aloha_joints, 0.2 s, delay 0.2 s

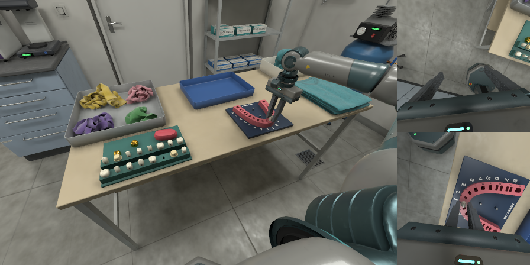R joints 110 83 -110 99 -88 89 -77, 486 -606 57, 0 -1 -100, 100 4 0, 22. L joints 116 71 -84 116 112 -113 69, 441 421 264, 0 0 -100, 33 -94 0, 128. Torso joints 629. Base. Head -28 44. Camera 127 -39 518, 64 -33 -69, -46 -89 0
[2.025, 1.246, -1.467, 2.030, 1.962, -1.976, 1.211, 1.00, 1.921, 1.456, -1.926, 1.733, -1.542, 1.554, -1.340, 0.17, 0.629, 0.000, 0.000, 0.000, -0.481, 0.764]

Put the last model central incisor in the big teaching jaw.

[2.025, 1.247, -1.467, 2.031, 1.962, -1.975, 1.211, 1.00, 1.952, 1.452, -1.892, 1.734, -1.527, 1.617, -1.334, 0.17, 0.629, 0.000, 0.000, 0.000, -0.480, 0.763]
